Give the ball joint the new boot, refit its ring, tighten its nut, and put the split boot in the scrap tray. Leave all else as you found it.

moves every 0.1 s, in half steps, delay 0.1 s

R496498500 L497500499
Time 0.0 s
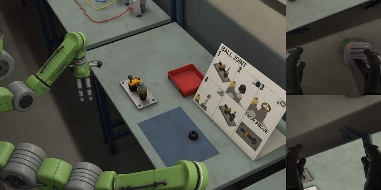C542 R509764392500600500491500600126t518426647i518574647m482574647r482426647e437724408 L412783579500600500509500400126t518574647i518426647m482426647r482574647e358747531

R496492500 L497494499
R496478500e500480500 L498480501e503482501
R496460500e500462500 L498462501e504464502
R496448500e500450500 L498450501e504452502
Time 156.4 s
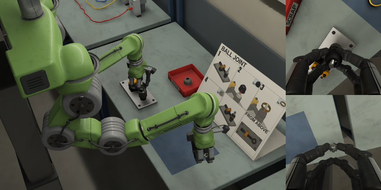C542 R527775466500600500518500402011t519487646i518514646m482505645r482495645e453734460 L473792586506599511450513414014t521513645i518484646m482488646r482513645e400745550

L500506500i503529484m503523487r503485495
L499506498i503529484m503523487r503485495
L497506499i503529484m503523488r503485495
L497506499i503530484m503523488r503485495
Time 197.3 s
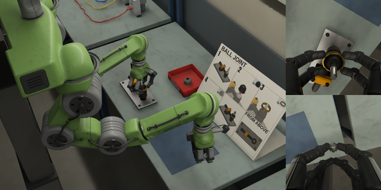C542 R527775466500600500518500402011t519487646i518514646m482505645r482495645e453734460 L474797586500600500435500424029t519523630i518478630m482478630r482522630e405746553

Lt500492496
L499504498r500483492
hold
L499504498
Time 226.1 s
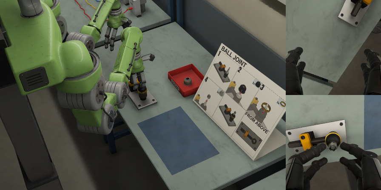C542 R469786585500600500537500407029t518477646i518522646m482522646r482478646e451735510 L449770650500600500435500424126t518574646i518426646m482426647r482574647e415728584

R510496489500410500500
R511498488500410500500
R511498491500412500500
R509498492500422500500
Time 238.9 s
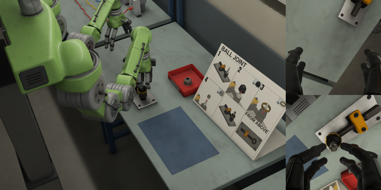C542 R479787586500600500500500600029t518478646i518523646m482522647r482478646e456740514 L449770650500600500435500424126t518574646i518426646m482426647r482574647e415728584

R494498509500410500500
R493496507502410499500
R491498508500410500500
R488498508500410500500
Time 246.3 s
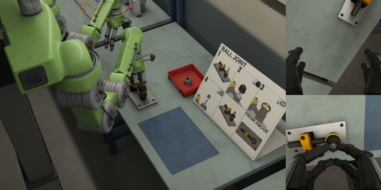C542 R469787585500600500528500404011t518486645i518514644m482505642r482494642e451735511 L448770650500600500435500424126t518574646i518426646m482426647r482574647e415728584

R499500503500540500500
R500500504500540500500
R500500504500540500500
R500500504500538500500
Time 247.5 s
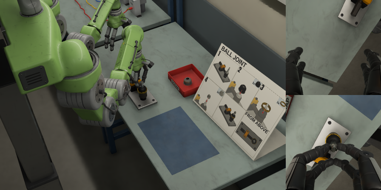C542 R470787589500600499441500419011t518487645i518514645m482505642r482494642e452735515 L448770650500600500435500424126t518574646i518426646m482426647r482574647e415728584

R504502502500538500500
R505500504502538499500
R507500503502540499500
R506500501501540502500
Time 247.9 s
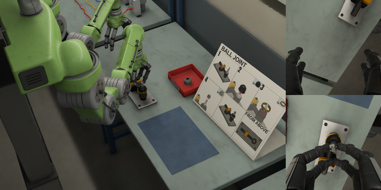C542 R471787590501600499423500436011t518487645i518514645m482505642r482494642e452735516 L448770650500600500435500424126t518574646i518426646m482426647r482574647e415728584

R506500501501538502500i499478491
R506500501500538500500
R504500500500540500500
R504500500502540499500i499478490
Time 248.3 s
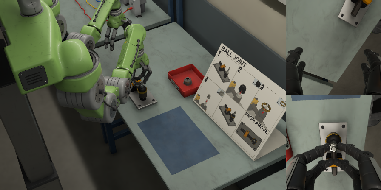C542 R472787591500600499406499465011t518487645i518514645m482505642r482494642e453735517 L449770650500600500435500424126t518574646i518426646m482426647r482574647e415728584

R504500500502538499500
R504500500500538500500
R504500500500538500500
R505500497500540500500
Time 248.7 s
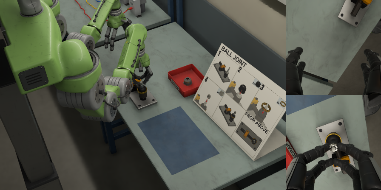C542 R474787591500600499401500489011t518487645i518514645m482505642r482494642e454736517 L449770650500600500435500424126t518574646i518426646m482426647r482574647e415728584

R505500497500540500500
R505500497500540500500
R505500497502538499500
R507500496502538499500
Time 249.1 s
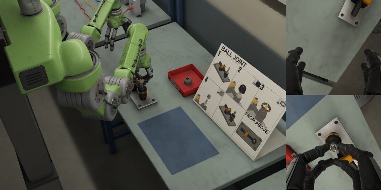C542 R475787591500600499402500522011t518487645i518514645m482505642r482494642e454736517 L449770650500600500435500424126t518574646i518426646m482426647r482574647e415728584

R507500496500540500500
R507500496500540500500
R507502496500538500500
R506502494502538499500
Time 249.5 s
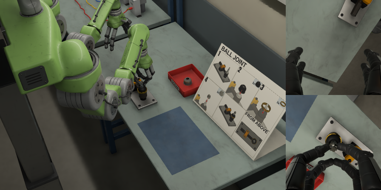C542 R476787590500600499411500546011t518487645i518514645m482505642r482494642e455736517 L448770650500600500435500424126t518574646i518426646m482426647r482574647e415728584

R506500494502540499500
R506500494500540500500
R506502494500540500500
R506502494500538500500
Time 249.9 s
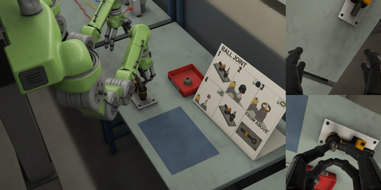C542 R477787590499600500428500569011t518487645i518514645m482505642r482494642e455737517 L448770650500600500435500424126t518574646i518426646m482426647r482574647e415728584

R505500492500538500500
R505500492502540499500
R505500492502540499500
R503502491500540500500
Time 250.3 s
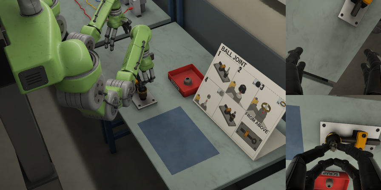C542 R478787589499600500451500587011t518487645i518514645m482505642r482494642e456738516 L448770650500600500435500424126t518574646i518426646m482426647r482574647e415728584

R503502491499540498500
R502502492499538498500
R502502492500538500500
R502502492500540500500
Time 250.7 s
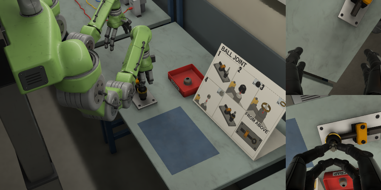C542 R478787587500600500477500597011t518487645i518514645m482505642r482494642e456739515 L448770650500600500435500424126t518574646i518426646m482426647r482574647e415728584

R502500492502540499500
R501500490502540499500
R501502490500540500500
R499502491500540500500
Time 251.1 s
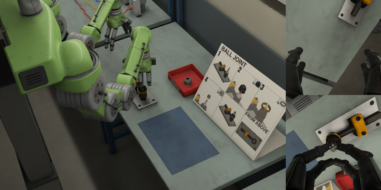C542 R479787586499600500510500599011t518486645i518513645m482505642r482494642e456741514 L448770650500600500435500424126t518574646i518426646m482426647r482574647e415728584

R499502491499540498500
R499502491499540498500
R499502491500538500500
R499502491500536500500
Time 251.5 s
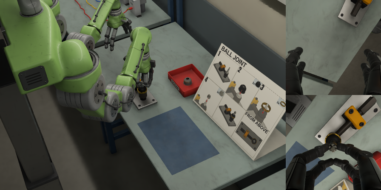C542 R478787584500600500538500592011t518486645i518513645m482505642r482494642e455742513 L448770650500600500435500424126t518574646i518426646m482426647r482574647e415728584

R500502493500524500500
hold
hold
R501498497500500500500
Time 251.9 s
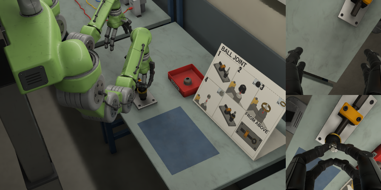C542 R478787584499600500548500588011t518486645i518513645m482505642r482494642e455743512 L448770650500600500435500424126t518574646i518426646m482426647r482574647e415728584

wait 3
Rt500512495i499483492m500489495r500511495
Rt500505498i500492497m500495498r500505498
Rt500499500i500501500m500501500r500499500
Rt500499500m500502500r500498500
Rt500499500i500502500m500502500r500498500
Rt500498500i500502500m500502500r500498500
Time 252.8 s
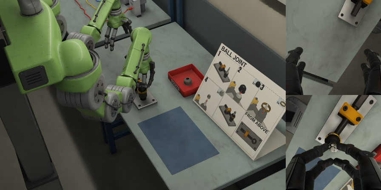C542 R478787584499600500548500588015t518483646i518515645m482508643r482492643e455743512 L449770650500600500435500424126t518574646i518426646m482426647r482574647e415728584

Rt500496500i500505500m500505500r500495500
Rt500494500i500505501m500510502r500490502
Rt500496500i500505501m500511503r500489503
Rt500498501m500509503r500491503
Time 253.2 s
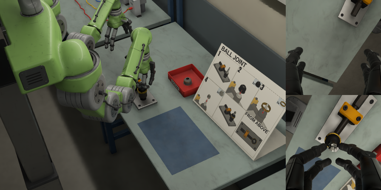C542 R478787584499600500548500588025t518478646i518519645m482514644r482486644e455743512 L449770650500600500435500424126t518574646i518426646m482426647r482574647e415728584

Ri500502501m500506502
R499500498500490500500i500502501r500497501
R500502500499476498500
R500500504500460500500
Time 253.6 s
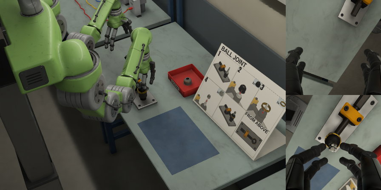C542 R478787584499600500544500590028t518478647i518522647m482521646r482479646e455743512 L449770650500600500435500424126t518574646i518426646m482426647r482574647e415728584

R502498506502448499500m500501500
R502498506502432499500
R500498507500420500500
R498498511500412500500
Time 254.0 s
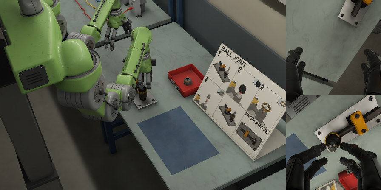C542 R479787586500600500502500600029t518478647i518522647m482522646r482478646e456741514 L449770650500600500435500424126t518574646i518426646m482426647r482574647e415728584

R495498510500412500500
R494498509500410500500
R491498508500410500500
R488498508502410499500
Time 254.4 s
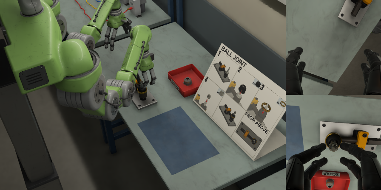C542 R478788589500600499435500576029t518478647i518522647m482522646r482478646e455738516 L449770650500600500435500424126t518574646i518426646m482426647r482574647e415728584

R487496506503410501500
R485498503500410500500
R485498503500410500500
R486498500500412500500
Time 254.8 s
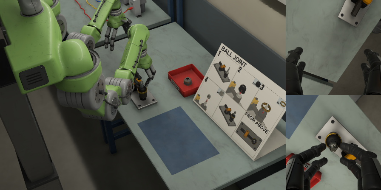C542 R475787591500600500402500520029t518478647i518522647m482522646r482478646e454736517 L449770650500600500435500424126t518574646i518426646m482426647r482574647e415728584

R486498497500412500500
R487498494500412500500
R486498493500410500500
R486498490500410500500
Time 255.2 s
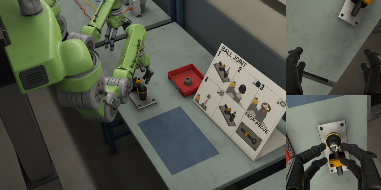C542 R472787591500600499406500465029t518478647i518522647m482522646r482478646e453736517 L449770650500600500435500424126t518574646i518426646m482426647r482574647e415728584

R487498487500410500500
R490498485500412500500
R492498484500412500500
R495498484500410500500
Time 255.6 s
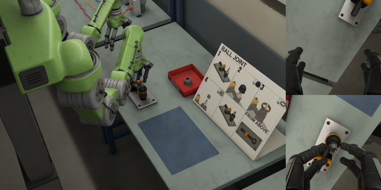C542 R470787588500600499454500411029t518478647i518522647m482522646r482478646e452736514 L449770650500600500435500424126t518574646i518426646m482426647r482574647e415728584

R495498484500410500500
R496498483500410500500
R499498484500410500500
R502498484500410500500
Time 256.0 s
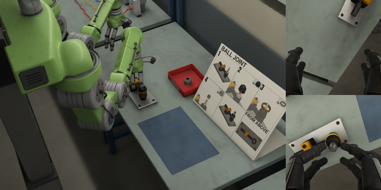C542 R469787586501600500510500401029t518478647i518522647m482522646r482478646e451736512 L449770650500600500435500424126t518574646i518426646m482426647r482574647e415728584

R504500483500410500500
R505500485500412500500
R507498488500412500500
R510496489500410500500
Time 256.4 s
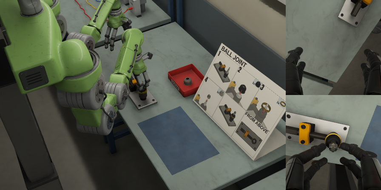C542 R470787583501600500568500427029t518478647i518522647m482522646r482478646e451735509 L449770650500600500435500424126t518574646i518426646m482426647r482574647e415728584

R510498489500410500500
R510498494500420500500
R508498495500432500500
R507498496500448500500
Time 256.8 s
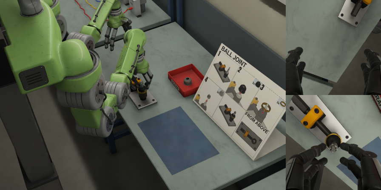C542 R472787582500600500598500479029t518478647i518522647m482522646r482478646e452733508 L449770650500600500435500424126t518574646i518426646m482426647r482574647e415728584

R504498495500464500500
R502498496500480500500
R501498497500492500500
hold
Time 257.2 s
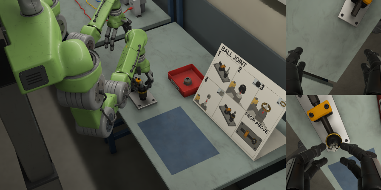C542 R473787582500600500600500503029t518478647i518522647m482522646r482478646e452732507 L449770650500600500435500424126t518574646i518426646m482426647r482574647e415728584

hold
Rt500501500i500499500
R501498497t500507498i500491497m500492498r500508498
Rt500501500i500498500m500499500r500500501
Rt500505498i500493498m500494498r500506498
Rt500512496i500483494m500483494r500517494
